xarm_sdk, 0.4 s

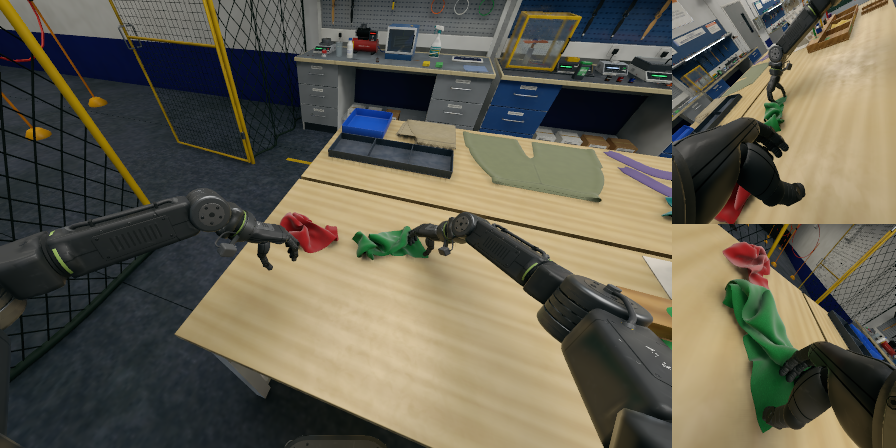R 645 -268 14, 4 4 -100, 78 62 5, 42, tips 13 12 104, 17 67 105, 3 67 105, -11 67 102, -23 68 92. L 479 127 168, -15 -9 -99, -49 87 0, 44, tips 12 -11 104, 17 -68 105, 4 -67 105, -11 -68 102, -23 -69 92. Base. Head 0 45. Camera 136 0 635, 70 0 -71, 0 -100 0
right.set_servo_cartesian([644.7, -267.7, 14.0, 176.9, -0.2, 128.5])
right.set_gripper_position(447)
right.move_thumb(12.9, 11.7, 104.4)
right.move_index(17.5, 66.8, 105.3)
right.move_middle(3.2, 66.5, 105.2)
right.move_ring(-10.6, 67.0, 102.3)
right.move_little(-22.9, 68.3, 92.3)
left.set_servo_cartesian([478.6, 126.9, 167.5, -179.8, -9.9, -150.8])
left.set_gripper_position(460)
left.move_thumb(12.5, -11.3, 104.2)
left.move_index(17.3, -67.8, 105.0)
left.move_middle(3.7, -67.3, 105.2)
left.move_ring(-10.7, -68.1, 102.0)
left.move_little(-23.4, -69.3, 91.9)
base.move(0.0, 0.0, 0.0)
head.move(0.0, 45.0)

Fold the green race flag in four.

right.set_servo_cartesian([644.9, -266.9, 10.0, 176.9, -0.2, 128.5])
right.set_gripper_position(352)
right.move_thumb(13.6, 22.2, 103.3)
right.move_index(17.5, 61.8, 105.3)
right.move_middle(3.2, 63.5, 105.2)
right.move_ring(-10.6, 61.0, 102.3)
right.move_little(-22.9, 63.3, 91.3)
left.set_servo_cartesian([478.4, 127.1, 167.6, -179.8, -9.9, -150.8])
left.set_gripper_position(464)
left.move_thumb(12.6, -10.5, 104.2)
left.move_index(17.2, -68.0, 105.0)
left.move_middle(3.7, -66.8, 105.1)
left.move_ring(-10.6, -68.3, 102.0)
left.move_little(-23.3, -69.3, 91.9)
